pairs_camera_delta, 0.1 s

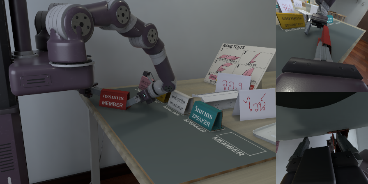R -27 45 1214, -74 38 55, -50 24 -83, 94. L -163 9 1224, 90 29 -32, -40 25 -88, 2. Base. Camera 400, 0 -96 -27

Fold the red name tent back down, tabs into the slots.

R: position x=+0 y=+2 z=+1 rotation rx=+0.3 ry=+0.1 rz=-0.5 | L: position x=+1 y=+1 z=+0 rotation rx=-0.3 ry=-0.2 rz=-0.4 grip=-2 | base forward=+0 left=+0 turn_left=+0.0
